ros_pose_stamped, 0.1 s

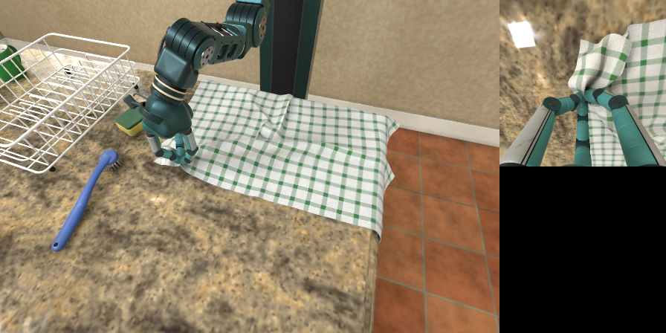R 693 -46 53, 7 -1 -100, -81 58 -6, 0, tips 0 -4 152, 9 5 152, -9 5 153. Camera 988 247 498, -57 -24 -79, -34 94 -4
pose: {position: {x: 0.6926, y: -0.0456, z: 0.0529}, orientation: {x: -0.457, y: 0.889, z: -0.019, w: 0.031}}
gripper: {position: 0.0001}
thumb: {thumb_x: 0.0000, thumb_y: -0.0036, thumb_z: 0.1520}
index: {index_x: 0.0095, index_y: 0.0055, index_z: 0.1525}
middle: {middle_x: -0.0091, middle_y: 0.0053, middle_z: 0.1527}

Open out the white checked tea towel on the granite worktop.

pose: {position: {x: 0.7155, y: -0.0469, z: 0.0442}, orientation: {x: -0.478, y: 0.876, z: -0.030, w: 0.051}}
gripper: {position: 0.0400}
thumb: {thumb_x: 0.0000, thumb_y: 0.0243, thumb_z: 0.1309}
index: {index_x: -0.0257, index_y: -0.0145, index_z: 0.1214}
middle: {middle_x: 0.0274, middle_y: -0.0155, middle_z: 0.1202}
